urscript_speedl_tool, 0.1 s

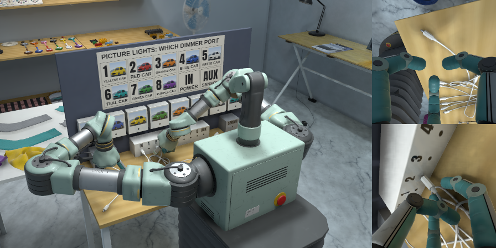R -114 887 1430, -39 76 52, 28 63 -72, 31, tips 0 29 102, 18 10 147, -18 10 147. L -277 816 1085, 0 100 0, -72 0 70, 28, tips 0 22 133, 19 -11 132, -19 -11 132. Base. Camera 924, 0 47 88, 100 0 0

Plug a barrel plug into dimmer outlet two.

speedl(in_tool([-0.002, -0.013, -0.014, 0.00, 0.00, 0.00]), a=5) # right
rq_move(199) # right
set_thumb([0.000, 0.000, 0.000]) # right
set_index([0.000, 0.000, 0.000]) # right
set_middle([0.000, 0.000, 0.000]) # right
speedl(in_tool([0.000, 0.000, 0.000, 0.00, 0.00, 0.00]), a=5) # left
rq_move(205) # left
set_thumb([0.000, 0.000, 0.000]) # left
set_index([0.000, 0.000, 0.000]) # left
set_middle([0.000, 0.000, 0.000]) # left
set_base([0.000, 0.000, 0.00])
